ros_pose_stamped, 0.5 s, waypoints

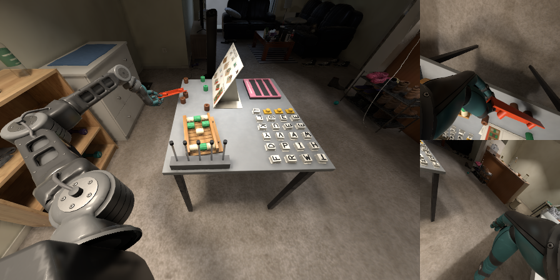R 433 -365 162, 0 0 -100, 100 0 0, 96, tips 15 -12 123, 21 106 124, 4 106 125, -13 107 122. L 266 829 117, 87 34 -35, 17 46 87, 0, tips 15 -39 123, 24 -53 126, 6 -54 125, -11 -43 55. Base. Head 63 49. Camera 195 70 557, 30 59 -75, 89 -45 0
right_pose: {position: {x: 0.4328, y: -0.3652, z: 0.1625}, orientation: {x: -0.707, y: -0.707, z: 0.000, w: 0.000}}
right_gripper: {position: 0.0960}
right_thumb: {thumb_x: 0.0149, thumb_y: -0.0120, thumb_z: 0.1231}
right_index: {index_x: 0.0211, index_y: 0.1056, index_z: 0.1242}
right_middle: {middle_x: 0.0039, middle_y: 0.1062, middle_z: 0.1253}
right_ring: {ring_x: -0.0125, ring_y: 0.1067, ring_z: 0.1216}
left_pose: {position: {x: 0.2662, y: 0.8289, z: 0.1173}, orientation: {x: 0.331, y: 0.753, z: 0.402, w: 0.403}}
left_gripper: {position: 0.0000}
left_thumb: {thumb_x: 0.0154, thumb_y: -0.0392, thumb_z: 0.1234}
left_index: {index_x: 0.0244, index_y: -0.0526, index_z: 0.1257}
left_middle: {middle_x: 0.0065, middle_y: -0.0537, middle_z: 0.1250}
left_ring: {ring_x: -0.0107, ring_y: -0.0428, ring_z: 0.0555}
base: {forward: 0.0000, left: 0.0000, turn_left: 0.000}
head: {pan: 1.100, tilt: 0.850}

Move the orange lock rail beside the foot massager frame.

right_pose: {position: {x: 0.4328, y: -0.3652, z: 0.1624}, orientation: {x: -0.707, y: -0.707, z: 0.000, w: 0.000}}
left_pose: {position: {x: 0.2573, y: 0.8170, z: 0.1158}, orientation: {x: 0.324, y: 0.723, z: 0.439, w: 0.424}}
left_thumb: {thumb_x: 0.0219, thumb_y: -0.0750, thumb_z: 0.1029}
left_index: {index_x: 0.0188, index_y: -0.0338, index_z: 0.1158}
left_middle: {middle_x: 0.0047, middle_y: -0.0366, middle_z: 0.1149}
left_ring: {ring_x: -0.0107, ring_y: -0.0428, ring_z: 0.0554}
head: {pan: 1.098, tilt: 0.851}
